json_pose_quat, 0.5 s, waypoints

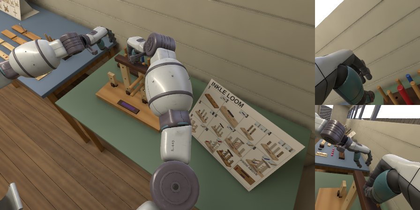R 801 413 1084, -11 34 -94, 24 92 30, 0, tips 19 57 150, 26 67 156, 9 56 79. L 822 680 1022, 46 20 -87, -78 -37 -50, 30, tips 21 -32 153, 33 -83 155, 9 -84 155. Base. Camera 479 -179 1637, 36 46 -81, 77 -64 -3
{"right": {"position": [0.801, 0.413, 1.084], "rotation": [0.074, -0.110, -0.978, -0.163], "gripper": 0.000, "thumb": [0.019, 0.057, 0.150], "index": [0.026, 0.067, 0.156], "middle": [0.009, 0.056, 0.079]}, "left": {"position": [0.822, 0.680, 1.022], "rotation": [0.212, -0.816, 0.517, -0.145], "gripper": 0.030, "thumb": [0.021, -0.032, 0.153], "index": [0.033, -0.083, 0.155], "middle": [0.009, -0.084, 0.155]}, "base": [0.000, 0.000, 0.000]}

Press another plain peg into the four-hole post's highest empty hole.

{"right": {"position": [0.805, 0.417, 1.063], "rotation": [0.073, -0.109, -0.979, -0.159], "thumb": [0.024, 0.078, 0.141], "index": [0.030, 0.036, 0.142]}, "left": {"position": [0.882, 0.684, 0.955], "rotation": [0.076, -0.894, 0.439, -0.056], "thumb": [0.021, -0.032, 0.154], "index": [0.033, -0.083, 0.154]}}
